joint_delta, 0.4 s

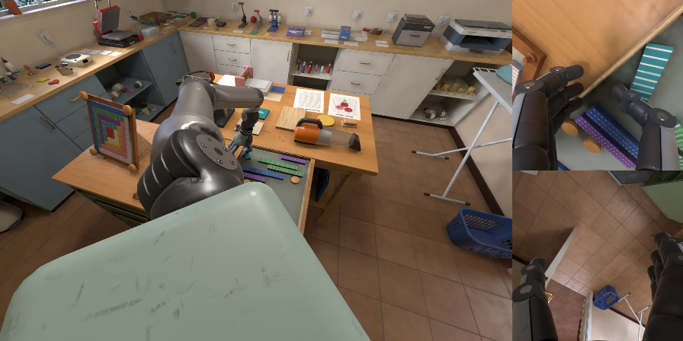R joints -3 135 20 123 -72 44 50, 391 -357 442, 0 0 -100, 0 100 0, 126, tips 0 -75 145, 23 74 147, 0 74 147, -23 74 147. L joints 41 78 -66 63 -81 -4 -113, 285 682 41, -31 3 -95, 94 -11 -31, 34, tips 0 27 145, 23 -25 147, 0 -25 147, -23 -25 147. Torso joints 867. Base. Head 64 52. Camera 86 69 728, 27 55 -79, 90 -44 0

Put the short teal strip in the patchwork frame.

L517464497453493482486501t500500500i500500500m500500500r500500500 B500500500 E500500
